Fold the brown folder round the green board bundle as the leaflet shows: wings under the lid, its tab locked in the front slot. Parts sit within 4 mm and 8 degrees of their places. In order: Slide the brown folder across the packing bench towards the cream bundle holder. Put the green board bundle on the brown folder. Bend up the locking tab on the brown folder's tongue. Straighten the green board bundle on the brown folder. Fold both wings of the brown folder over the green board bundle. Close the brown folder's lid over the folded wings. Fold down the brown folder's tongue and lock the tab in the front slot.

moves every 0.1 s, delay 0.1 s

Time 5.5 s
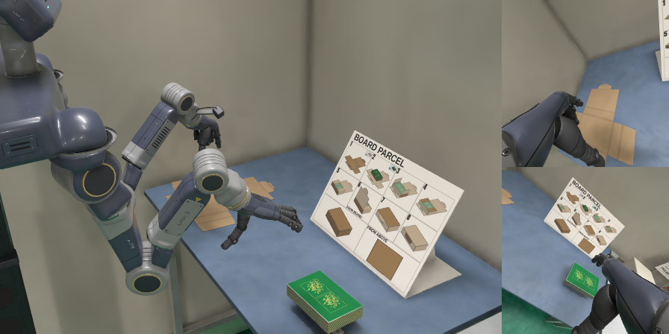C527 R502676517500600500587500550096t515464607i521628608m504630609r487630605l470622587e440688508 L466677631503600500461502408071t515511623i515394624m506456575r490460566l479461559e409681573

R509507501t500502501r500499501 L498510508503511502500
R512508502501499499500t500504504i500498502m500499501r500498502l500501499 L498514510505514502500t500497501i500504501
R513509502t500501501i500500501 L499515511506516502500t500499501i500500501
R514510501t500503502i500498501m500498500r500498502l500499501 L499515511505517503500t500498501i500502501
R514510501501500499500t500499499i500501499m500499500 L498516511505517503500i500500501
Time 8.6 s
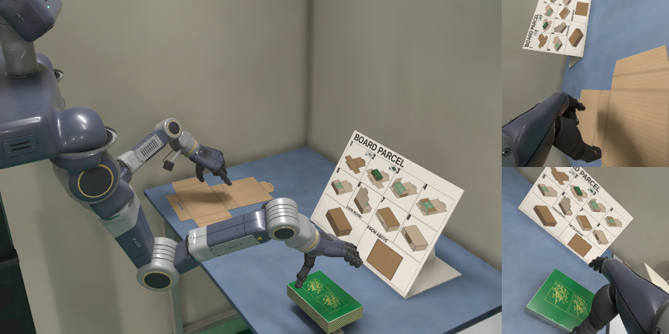C527 R539701520505600505584493553096t515475616i521618616m504619617r488620614l472615594e447685509 L465716661512591541404500527050t515496625i515406627m506456574r490460566l479461560e393688590

Lt501473497i501526500m500500497r500500497
Lt499518500i499488497m500500502r500500502l500500502
Lt499527501
R499503500 L499501500t499523500l500500502
R499516499 L498511499t500508499i500495499
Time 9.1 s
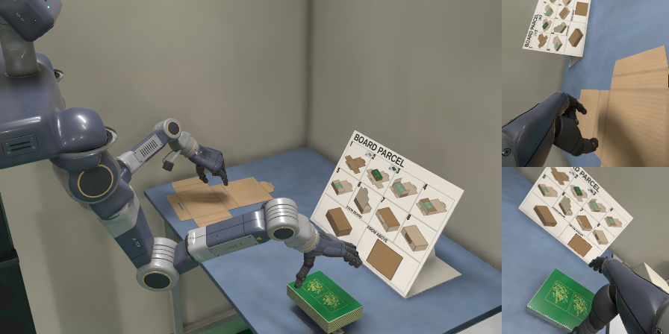C527 R538701520505600505584493553096t515475616i521618616m504619617r488620614l472615594e446686508 L465717661512591541404500527048t515495625i515409626m506456574r490460566l478461560e393688590

R498528498 L497521499
R498533498 L498524499
R499532499 L499523499
R499525500 L499518499
R499517500 L499512499
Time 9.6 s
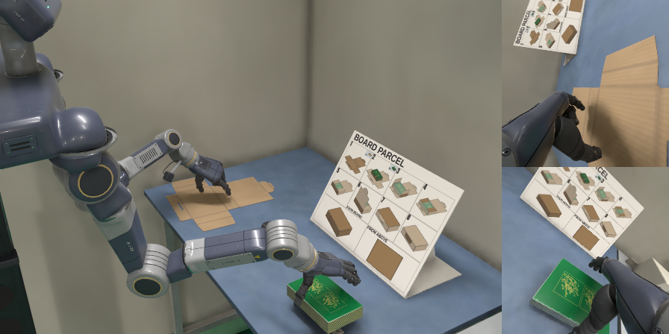C527 R538717520505600505584493553096t515475616i521618616m504619617r488620614l472615594e441688505 L464728661511591540404500527053t515500624i515407625m506456574r490460566l479461560e391689588

R499508499
Rt500502502i500497503m500496504r500494504l500495504 L498503498
R499499500t500505503m500496503 L497502492
Ri500495503m500495503r500494504l500495504 L496502483500499500500
Rt500504502i500493504m500495503r500494503l500492505 L496502475500498500500t502500500
